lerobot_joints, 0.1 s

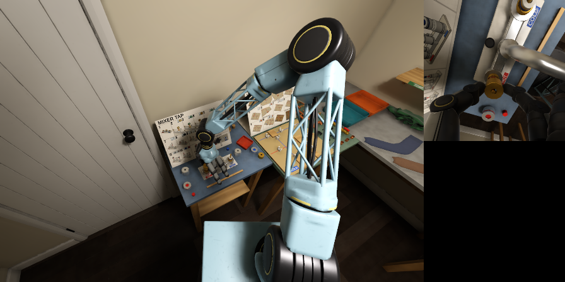R joints 12 46 47 125 -60 35 -147, 514 240 89, -3 3 -100, -69 -72 0, 31, tips 0 -29 177, 30 122 160, 0 25 180, -30 125 157. Torso joints 580. Base. Camera 17 204 906, 64 1 -77, 1 -100 0
{"j1.pos": 12.0, "j2.pos": 46.3, "j3.pos": 47.0, "j4.pos": 125.4, "j5.pos": -59.5, "j6.pos": 35.5, "j7.pos": -147.1, "grip.pos": 21, "thumb_x.pos": 0.0, "thumb_y.pos": -29.3, "thumb_z.pos": 176.9, "index_x.pos": 30.3, "index_y.pos": 121.9, "index_z.pos": 159.6, "middle_x.pos": 0.0, "middle_y.pos": 25.4, "middle_z.pos": 179.7, "ring_x.pos": -30.3, "ring_y.pos": 124.7, "ring_z.pos": 156.9, "t1.pos": 579.7, "forward.pos": 0.0, "left.pos": 0.0, "turn_left.pos": 0.0}

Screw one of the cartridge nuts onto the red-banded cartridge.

{"j1.pos": 12.1, "j2.pos": 46.3, "j3.pos": 47.0, "j4.pos": 125.4, "j5.pos": -59.5, "j6.pos": 35.5, "j7.pos": -147.1, "grip.pos": 11, "thumb_x.pos": 0.0, "thumb_y.pos": -23.4, "thumb_z.pos": 175.6, "index_x.pos": 30.3, "index_y.pos": 125.2, "index_z.pos": 156.4, "middle_x.pos": 0.0, "middle_y.pos": 17.3, "middle_z.pos": 177.2, "ring_x.pos": -30.3, "ring_y.pos": 125.4, "ring_z.pos": 156.8, "t1.pos": 579.7, "forward.pos": 0.0, "left.pos": 0.0, "turn_left.pos": 0.0}
